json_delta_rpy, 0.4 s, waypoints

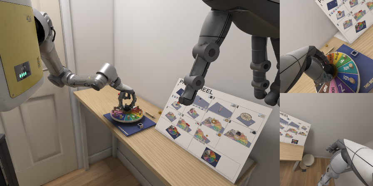R 514 -333 438, 0 0 -100, 100 0 0, 104, tips 9 -10 133, 25 112 135, 7 113 135, -11 113 131. L 446 338 83, 0 1 -100, -94 -34 0, 37, tips 14 -25 135, 25 -77 135, 7 -77 135, -11 -44 71. Base. Camera 359 -525 519, 17 91 -38, 99 -16 5

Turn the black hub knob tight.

{"right": {"position": {"x": 0.3, "y": -0.9, "z": -0.5}}, "left": {"position": {"x": 0.4, "y": -1.3, "z": 0.8}, "rotation": {"roll": -0.3, "pitch": -0.1, "yaw": 27.7}, "grip": 0.22, "thumb": {"thumb_x": 1.7, "thumb_y": -9.1, "thumb_z": 0.0}, "index": {"index_x": 0.0, "index_y": 8.5, "index_z": 0.0}, "middle": {"middle_x": 0.0, "middle_y": 1.6, "middle_z": 0.1}, "ring": {"ring_x": 0.0, "ring_y": 0.0, "ring_z": 0.1}}, "base": {"forward": -0.1, "left": 0.0, "turn_left": 0.0}}
